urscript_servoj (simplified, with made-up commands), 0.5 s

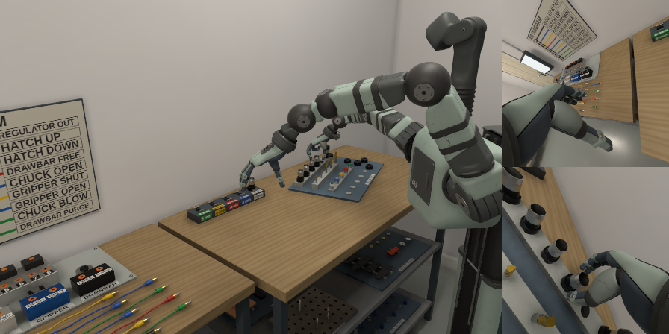R joints 135 75 -55 34 -54 -31 -18, 298 -767 933, 0 1 -100, 96 -29 0, 44, tips 13 11 105, 20 67 105, 6 68 105, -8 34 55. L joints 153 1 31 91 31 -26 0, 570 71 1155, 0 0 -100, -100 0 0, 81, tips 13 10 103, 18 -89 104, 3 -89 105, -11 -90 102. Torso joints 741. Base. Camera 594 1081 1579, 1 -94 -35, -100 0 -3
right: servoj([2.3490, 1.3070, -0.9682, 0.5898, -0.9471, -0.5449, -0.3198])
right: rq_move(116)
right: set_thumb([0.013, 0.011, 0.105])
right: set_index([0.020, 0.067, 0.105])
right: set_middle([0.006, 0.068, 0.105])
right: set_ring([-0.008, 0.034, 0.055])
left: servoj([2.6758, 0.0149, 0.5469, 1.5836, 0.5496, -0.4488, -0.0069])
left: rq_move(0)
left: set_thumb([0.013, 0.010, 0.103])
left: set_index([0.018, -0.089, 0.104])
left: set_middle([0.003, -0.089, 0.105])
left: set_ring([-0.011, -0.090, 0.102])
set_torso([0.741])
set_base([0.000, 0.000, 0.0000])

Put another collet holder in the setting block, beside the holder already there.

right: servoj([2.3426, 1.3125, -0.9502, 0.5851, -0.9374, -0.5518, -0.3282])
right: rq_move(151)
right: set_thumb([0.013, 0.017, 0.105])
right: set_index([0.020, 0.062, 0.105])
right: set_middle([0.006, 0.063, 0.105])
